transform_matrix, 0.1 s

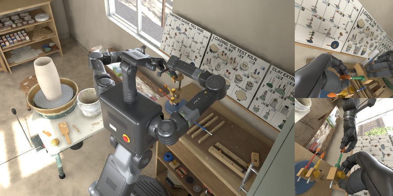R 472 109 312, 41 -18 -89, 40 92 0, 18, tips 13 30 124, 23 64 125, 6 63 125, -10 41 57, -21 41 52. L 502 218 284, -24 -91 -34, -97 26 0, 8, tips 15 -35 124, 24 -58 125, 6 -59 126, -10 -43 56, -22 -42 51. Base. Camera -604 -685 1315, 53 51 -67, 69 -72 0
right matrix: -0.821 0.398 0.409 0.472 0.354 0.917 -0.180 0.109 -0.447 -0.003 -0.894 0.312; gripper: 0.018; thumb: 0.013 0.030 0.124; index: 0.023 0.064 0.125; middle: 0.006 0.063 0.125; ring: -0.010 0.041 0.057; little: -0.021 0.041 0.052
left matrix: -0.090 -0.966 -0.241 0.502 -0.330 0.258 -0.908 0.218 0.940 -0.002 -0.342 0.284; gripper: 0.008; thumb: 0.015 -0.035 0.124; index: 0.024 -0.058 0.125; middle: 0.006 -0.059 0.126; ring: -0.010 -0.043 0.056; little: -0.022 -0.042 0.051
base: 0.000 0.000 0.000

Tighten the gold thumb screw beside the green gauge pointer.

right matrix: -0.659 0.675 0.332 0.473 0.599 0.738 -0.311 0.109 -0.455 -0.007 -0.891 0.313; gripper: 0.003; thumb: 0.017 0.040 0.122; index: 0.023 0.059 0.123; middle: 0.006 0.058 0.124; ring: -0.010 0.042 0.056; little: -0.021 0.041 0.051
left matrix: -0.089 -0.966 -0.241 0.502 -0.331 0.257 -0.908 0.217 0.939 -0.001 -0.343 0.284; gripper: 0.000; thumb: 0.016 -0.045 0.122; index: 0.022 -0.055 0.124; middle: 0.006 -0.053 0.123
